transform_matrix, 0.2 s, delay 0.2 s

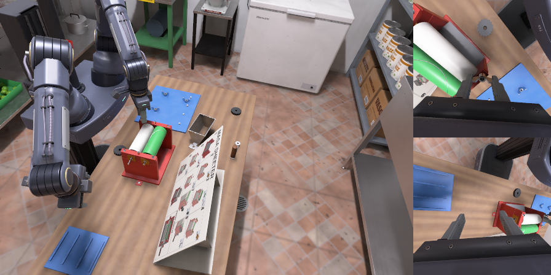R 355 -492 205, -15 40 -91, -31 85 42, 72. L 352 -97 161, 1 0 -100, -68 73 -1, 39. Base. Camera 766 -819 933, -13 67 -73, 96 27 8
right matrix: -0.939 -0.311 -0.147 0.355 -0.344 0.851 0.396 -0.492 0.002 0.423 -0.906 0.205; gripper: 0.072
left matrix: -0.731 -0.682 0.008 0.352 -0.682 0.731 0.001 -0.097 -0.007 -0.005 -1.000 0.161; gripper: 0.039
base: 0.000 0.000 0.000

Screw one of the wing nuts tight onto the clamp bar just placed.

right matrix: -0.939 -0.311 -0.147 0.354 -0.344 0.851 0.396 -0.492 0.002 0.422 -0.906 0.205
left matrix: -0.998 0.066 -0.005 0.350 0.066 0.998 0.004 -0.097 0.005 0.003 -1.000 0.160; gripper: 0.028
